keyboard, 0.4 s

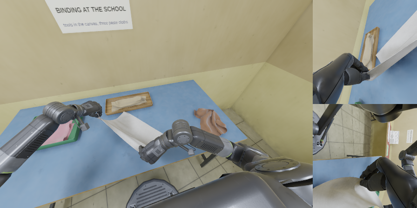R -46 527 187, -47 78 42, -56 11 -82, 0, tips 14 39 125, 21 53 126, 4 53 127, -12 47 121, -27 49 110. L -344 501 383, -22 95 24, -56 8 -82, 0, tips 16 -44 125, 22 -55 127, 4 -49 126, -13 -47 122, -28 -49 109. Base. Camera 672, 0 72 69, 100 0 0

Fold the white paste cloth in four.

R> a15 f18 s22 k1 l2 L> a14 f17 s21
